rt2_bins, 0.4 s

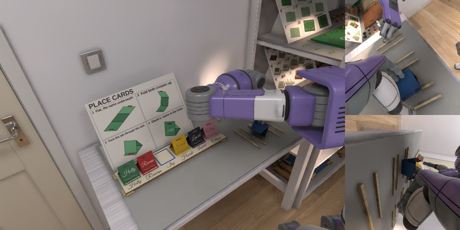R 462 18 870, 75 44 -50, -53 85 -5, 0, tips 22 44 80, 17 46 124, 6 44 74, -10 40 66. L 366 201 892, -15 26 -95, -47 83 30, 70, tips 15 -4 124, 21 -89 126, 4 -89 126, -13 -90 122. Base. Camera -381 595 1531, 81 -4 -58, -11 -99 -9

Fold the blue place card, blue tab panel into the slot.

0 128 128 128 128 128 128 255 128 128 128 128 128 128 128 128 128 128 128 128 133 119 126 135 132 128 69 128 128 128 127 128 127 128 128 128 128 128 128 128 128 128
